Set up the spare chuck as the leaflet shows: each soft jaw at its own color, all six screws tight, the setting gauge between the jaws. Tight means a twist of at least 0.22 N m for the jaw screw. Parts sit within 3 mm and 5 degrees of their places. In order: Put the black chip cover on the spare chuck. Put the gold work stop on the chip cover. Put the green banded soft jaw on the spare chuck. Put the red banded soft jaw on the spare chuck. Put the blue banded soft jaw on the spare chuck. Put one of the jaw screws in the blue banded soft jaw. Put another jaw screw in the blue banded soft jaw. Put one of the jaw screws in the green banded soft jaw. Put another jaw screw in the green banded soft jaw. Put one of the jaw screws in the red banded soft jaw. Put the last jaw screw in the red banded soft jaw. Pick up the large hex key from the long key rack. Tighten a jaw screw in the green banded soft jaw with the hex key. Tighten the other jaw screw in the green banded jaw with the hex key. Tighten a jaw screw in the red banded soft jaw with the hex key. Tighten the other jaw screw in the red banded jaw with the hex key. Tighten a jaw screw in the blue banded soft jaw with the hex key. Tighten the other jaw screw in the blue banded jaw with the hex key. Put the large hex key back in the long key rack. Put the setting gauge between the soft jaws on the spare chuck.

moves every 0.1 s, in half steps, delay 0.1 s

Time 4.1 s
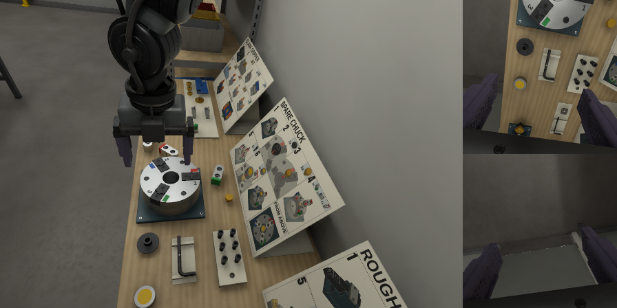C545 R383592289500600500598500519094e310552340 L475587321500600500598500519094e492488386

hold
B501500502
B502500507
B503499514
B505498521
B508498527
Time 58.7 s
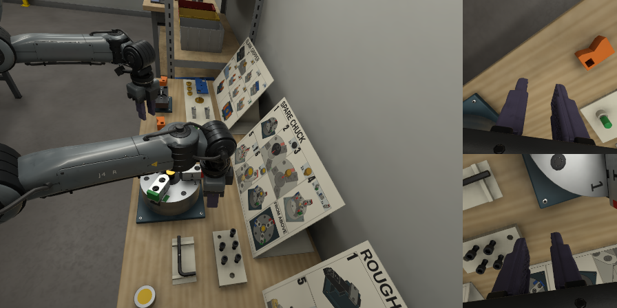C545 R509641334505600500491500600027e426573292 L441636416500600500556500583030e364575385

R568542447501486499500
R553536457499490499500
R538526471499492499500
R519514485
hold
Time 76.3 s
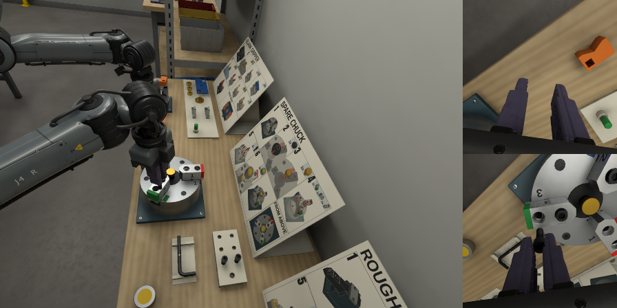C545 R467623339507600498532500595013e408578270 L441636416500600500556500583030e364575385

R494500503
R500500500500500500500
hold
hold
hold
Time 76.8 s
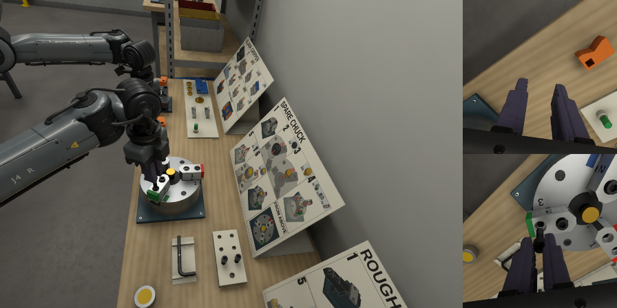C545 R466623339506600498533500594013e408578270 L441636417500600500556500583030e364575385

hold
R501508501
R501516501
R499520501
R499524499
R500532500
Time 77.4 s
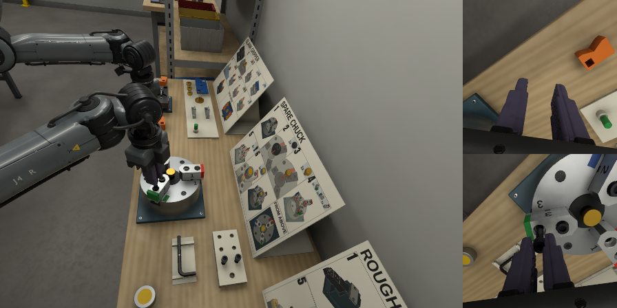C545 R466628339506600498533500594013e407578271 L441636416500600500556500583030e364575385

R500534500
R500528500
R500522500500500500510
R500512500500500500509
R501504501
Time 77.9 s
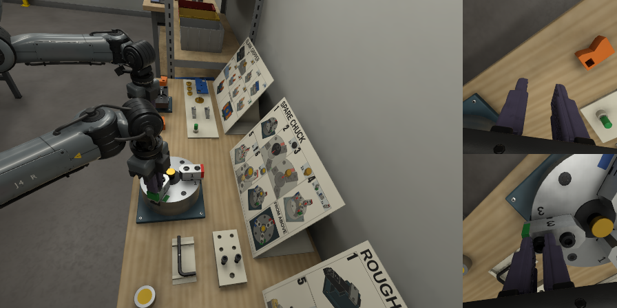C545 R466634339506600498533500594013e405578272 L441636417500600500556500583030e364575385

hold
R500502500
hold
hold
hold
hold
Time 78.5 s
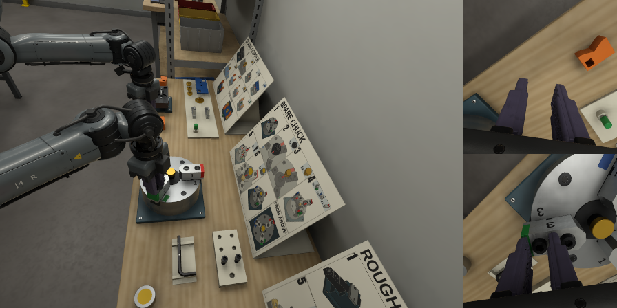C545 R466634339506600498533500594022e404578272 L441636417500600500556500583030e364575385

R500484500
R504472496500500500505
R522478486500498500500
R541494471500494500500
R559508460500486500500
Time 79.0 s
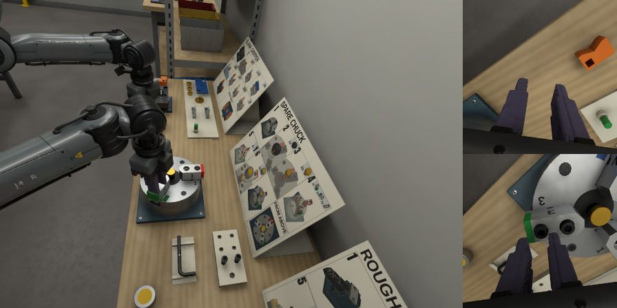C545 R471630336506600498531500595022e405578272 L441636416500600500556500583030e364575385

R572520451500480500500
R575526448500478500500
R573528447500476500500
R575530446500472500500
R575532448500472500500
